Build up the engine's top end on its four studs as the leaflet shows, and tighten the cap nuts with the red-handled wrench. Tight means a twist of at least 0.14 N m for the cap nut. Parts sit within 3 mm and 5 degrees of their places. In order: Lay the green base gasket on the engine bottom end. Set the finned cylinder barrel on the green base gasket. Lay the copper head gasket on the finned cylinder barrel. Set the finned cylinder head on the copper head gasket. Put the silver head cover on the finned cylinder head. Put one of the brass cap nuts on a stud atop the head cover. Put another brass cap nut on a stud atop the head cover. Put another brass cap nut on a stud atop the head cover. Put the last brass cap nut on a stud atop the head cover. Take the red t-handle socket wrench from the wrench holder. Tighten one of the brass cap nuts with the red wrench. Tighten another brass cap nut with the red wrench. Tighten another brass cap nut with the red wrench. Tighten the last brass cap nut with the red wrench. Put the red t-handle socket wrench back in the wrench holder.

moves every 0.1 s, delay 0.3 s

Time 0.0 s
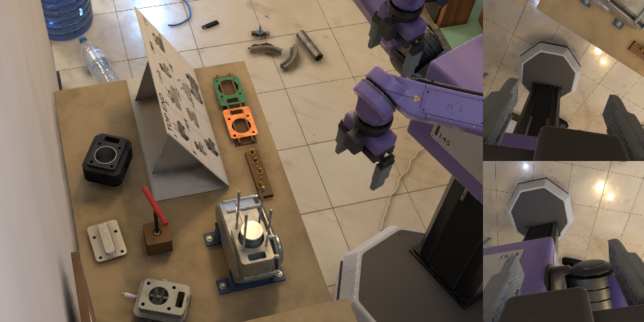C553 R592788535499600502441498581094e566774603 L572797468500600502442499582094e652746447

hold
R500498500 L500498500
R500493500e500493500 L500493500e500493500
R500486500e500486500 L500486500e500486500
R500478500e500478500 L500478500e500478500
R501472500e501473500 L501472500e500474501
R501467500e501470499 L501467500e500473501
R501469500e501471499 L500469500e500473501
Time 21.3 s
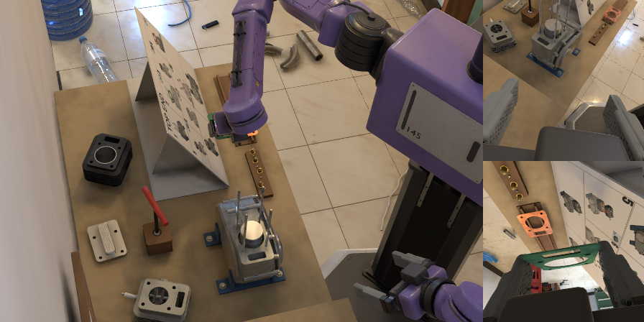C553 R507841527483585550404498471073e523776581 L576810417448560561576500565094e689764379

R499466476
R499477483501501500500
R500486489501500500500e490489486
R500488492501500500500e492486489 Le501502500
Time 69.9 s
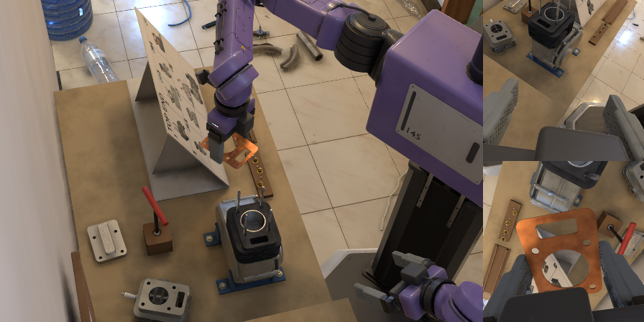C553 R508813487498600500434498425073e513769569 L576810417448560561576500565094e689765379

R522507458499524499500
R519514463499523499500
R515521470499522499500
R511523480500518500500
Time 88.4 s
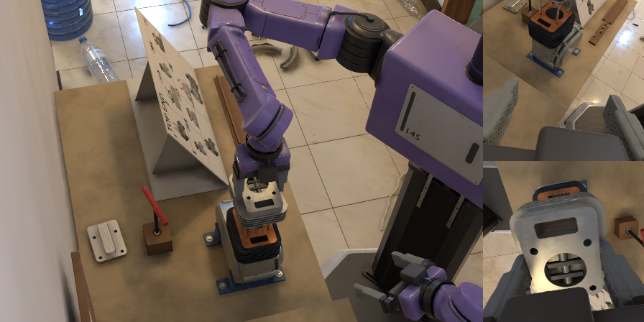C553 R522812464497600501404497472074e503765544 L576810417448560561576500565094e689765379

R500497500
R501498500
R502499500
R502499500
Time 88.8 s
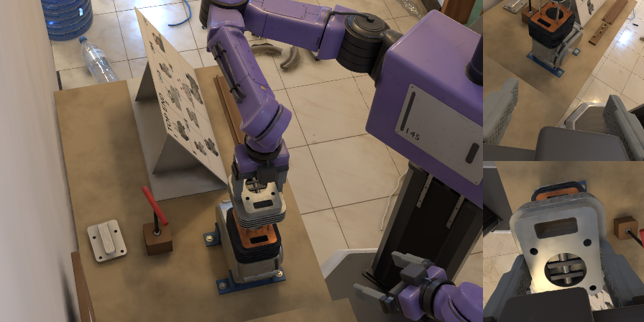C553 R521812463497600501404497472074e503765544 L576810417448560561576500565094e689765379

R501500500
R501501500
R501502500
R502502500
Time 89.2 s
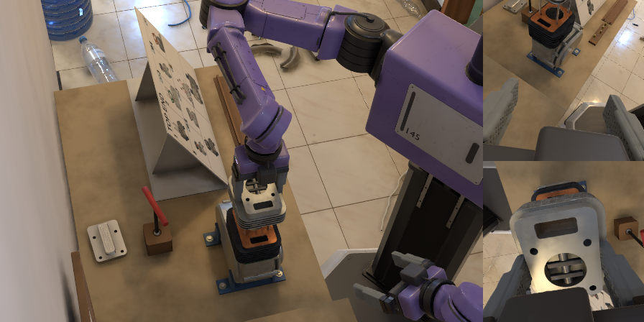C553 R521813463497600501404497472074e503765544 L576810417448560561576500565094e689765379

R502501500
hold
hold
hold
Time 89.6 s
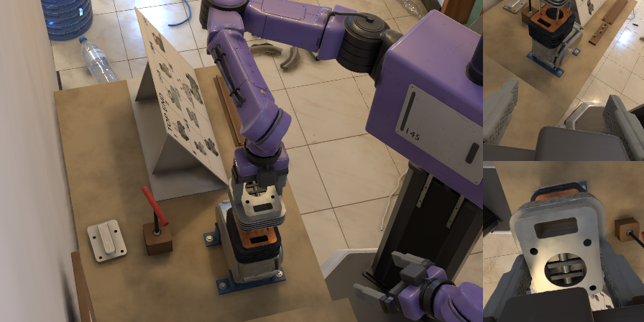C553 R521815463497600501404497472074e503766544 L576810417448560561576500565094e689765379

R501498501
R501499501
R501501501
R501503501
R501506500
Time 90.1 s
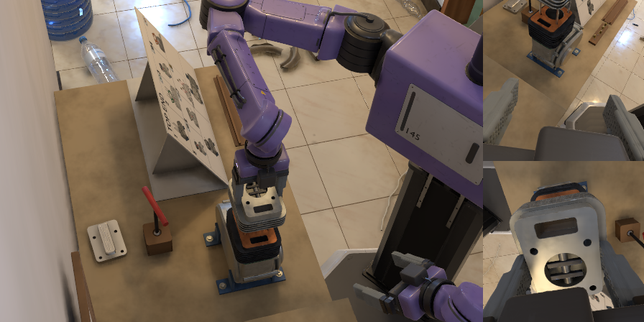C553 R522815463497600501404497472074e503766544 L576810417448560561576500565094e689765379

R500508500
R500510500
R500511501
R500512501
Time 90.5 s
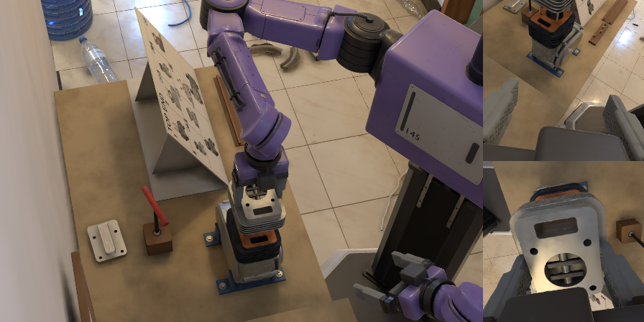C553 R521818463497600501404497472074e503767544 L576810417448560561576500565094e689765379

R500511501
R501511501
R501511501
R501511501
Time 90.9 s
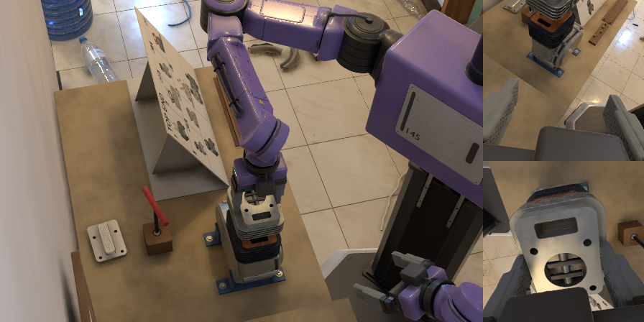C553 R521823463497600501404497472074e503768545 L576810417448560561576500565094e689765379

R501509501
R501508501
R502506501
R501504501
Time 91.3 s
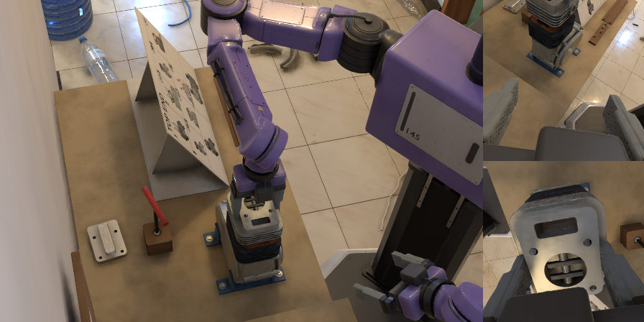C553 R521828464497600501404497472074e503770545 L576810417448560561576500565094e689765379

R501501500
hold
hold
R501500500500500500520
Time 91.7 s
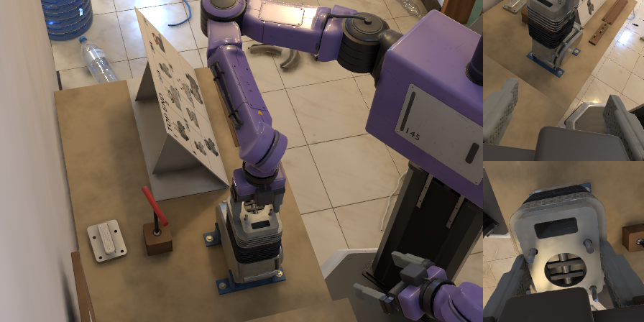C553 R521831464497600501404497472074e503771545 L576810417448560561576500565094e689765379

hold
hold
hold
hold
